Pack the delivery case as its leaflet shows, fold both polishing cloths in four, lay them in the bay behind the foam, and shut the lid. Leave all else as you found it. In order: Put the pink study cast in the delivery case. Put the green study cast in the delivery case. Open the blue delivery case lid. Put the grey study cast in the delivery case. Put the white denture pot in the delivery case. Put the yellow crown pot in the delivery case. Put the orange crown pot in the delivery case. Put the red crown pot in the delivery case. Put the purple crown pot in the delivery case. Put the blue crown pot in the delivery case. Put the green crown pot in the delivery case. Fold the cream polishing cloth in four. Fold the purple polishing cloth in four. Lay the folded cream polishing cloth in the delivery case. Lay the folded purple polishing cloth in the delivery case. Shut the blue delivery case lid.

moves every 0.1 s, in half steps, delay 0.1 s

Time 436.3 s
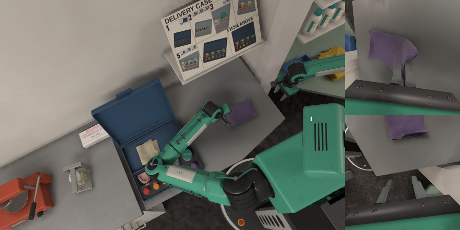C567 R600818402487599494456500590045e698746406 L529824378540589521420545460006e445781297

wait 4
L501500497
hold
hold
hold
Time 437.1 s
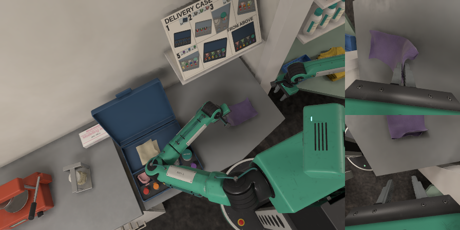C567 R600818402487599494456500590045e698746406 L529825378540589521420545460006e446781297

L489498498
L477498500
L466500499
L459500497502500499500
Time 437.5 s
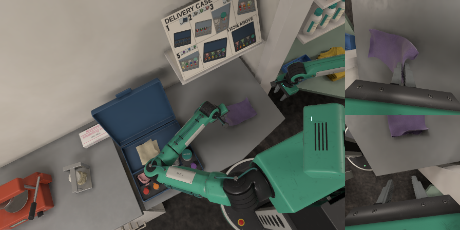C567 R600818402487599494456500590045e698746406 L525825379540589521420545460006e444780295

L456498496e483480476
L456496496
L458496495
L460498495499500498500
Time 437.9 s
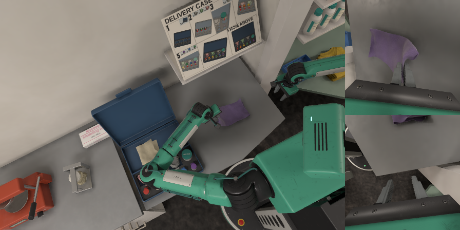C567 R600818402487599494456500590045e698746406 L515825378540589522420546461006e440776289

L462500494
L461500492502500499500
L459498491
L459498491
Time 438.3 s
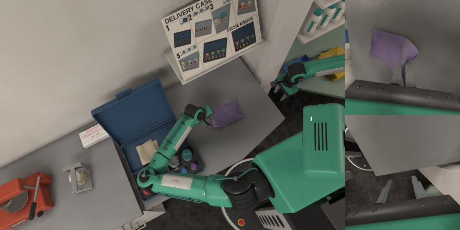C567 R600818402487599494456500590045e698746406 L506825377541588522421547461006e438773283

L461498490
L462496488499500498500
L461496486501500497500
L461498486
